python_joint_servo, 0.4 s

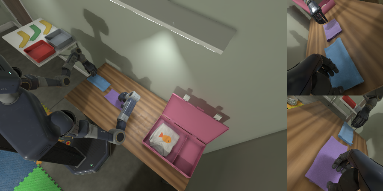R joints 46 47 -68 67 79 -80 -78, 498 -181 55, 0 1 -100, 5 100 1, 34, tips 15 22 124, 21 71 125, 4 71 125, -12 71 121, -28 73 109. L joints 8 46 26 48 17 -104 -109, 541 254 54, 0 0 -100, -6 100 0, 33, tips 15 -22 124, 21 -71 126, 4 -71 125, -12 -71 121, -27 -74 109. Torso joints 604. Base. Camera 118 -602 1161, 43 25 -87, 59 -81 6
right.servo_j([0.808, 0.814, -1.195, 1.176, 1.379, -1.388, -1.365])
right.gripper.move(0.034)
right.move_thumb(0.015, 0.022, 0.124)
right.move_index(0.021, 0.071, 0.125)
right.move_middle(0.004, 0.071, 0.125)
right.move_ring(-0.012, 0.071, 0.121)
right.move_little(-0.028, 0.073, 0.109)
left.servo_j([0.134, 0.795, 0.451, 0.838, 0.291, -1.815, -1.899])
left.gripper.move(0.033)
left.move_thumb(0.015, -0.022, 0.124)
left.move_index(0.021, -0.071, 0.126)
left.move_middle(0.004, -0.071, 0.125)
left.move_ring(-0.012, -0.071, 0.121)
left.move_little(-0.027, -0.074, 0.109)
torso.move(0.604)
base.move(0.000, 0.000, 0.000)

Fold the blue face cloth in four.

right.servo_j([0.814, 0.815, -1.195, 1.169, 1.382, -1.398, -1.388])
right.move_middle(0.004, 0.072, 0.125)
right.move_ring(-0.012, 0.070, 0.122)
left.servo_j([0.138, 0.798, 0.446, 0.822, 0.289, -1.815, -1.914])
left.move_ring(-0.013, -0.070, 0.122)
left.move_little(-0.028, -0.073, 0.109)
